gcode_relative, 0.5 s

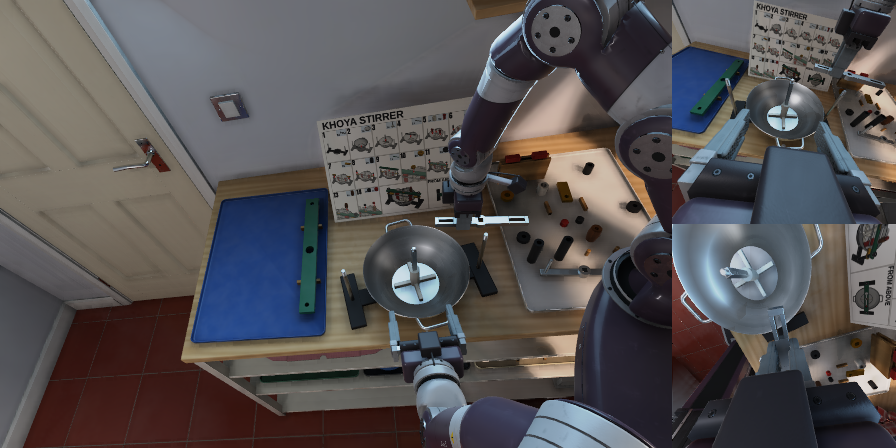R 329 -372 217, -1 -1 -100, 16 -99 1, 17. L 381 -131 228, 29 -87 -40, -95 -32 0, 94. Base. Camera 338 150 937, 30 -52 -80, -95 -27 -18

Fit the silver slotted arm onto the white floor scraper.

T1 G91 G1 X67.4 Y46.4 Z-0.9 A0.3 B0.0 C10.3 S0.0
